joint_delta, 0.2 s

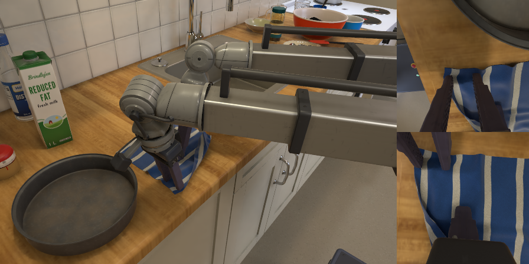R joints -36 178 179 14 -80 -55, 665 341 927, 0 29 -96, 100 -1 0, 0. L joints 28 127 114 13 -97 -118, 616 413 925, 0 -25 -97, 100 0 0, 27. Torso joints 666. Camera 282 734 1398, 51 -62 -59, -76 -65 3

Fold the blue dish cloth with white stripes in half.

L501499499500499499501
